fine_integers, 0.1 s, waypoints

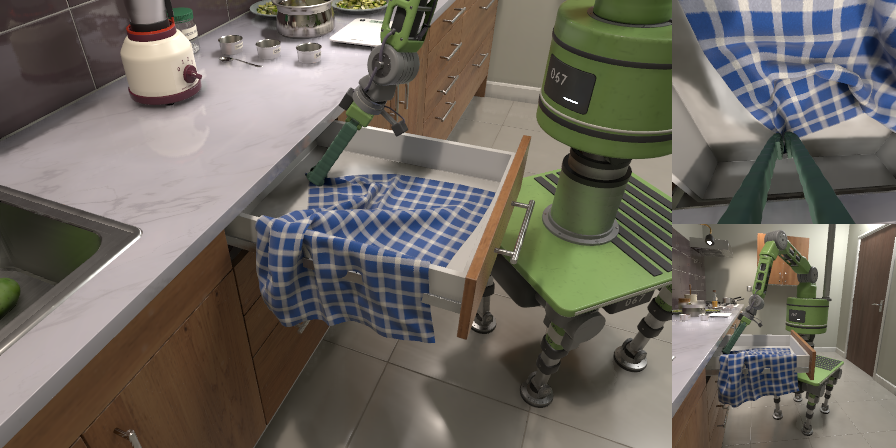R 745 -118 786, 42 -32 -85, 60 80 0, 2. Camera 1032 887 1440, -24 -75 -61, -94 33 -4
74517,-11775,78633,8272,24710,-2354,241

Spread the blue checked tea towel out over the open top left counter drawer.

73803,-12377,79584,8849,23850,-2876,502
